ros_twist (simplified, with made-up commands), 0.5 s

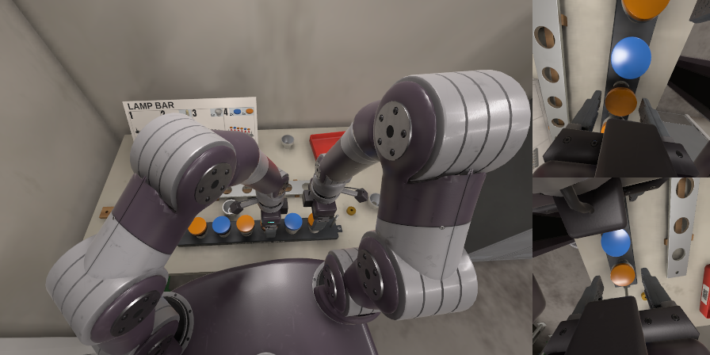R 266 -203 129, 1 0 -100, 99 -14 1, 69. L 285 -76 88, -1 0 -100, -99 14 1, 69. Base. Camera 11 -15 741, 55 -10 -83, -19 -98 0

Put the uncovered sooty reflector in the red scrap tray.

right_twist: {linear: {x: 0.000, y: 0.000, z: 0.000}, angular: {x: 0.00, y: 0.00, z: 0.00}}
right_gripper: {position: 0.069}
left_twist: {linear: {x: 0.001, y: -0.001, z: 0.026}, angular: {x: 0.00, y: 0.00, z: 0.00}}
left_gripper: {position: 0.042}
cmd_vel: {linear: {x: 0.000, y: 0.000}, angular: {z: 0.000}}
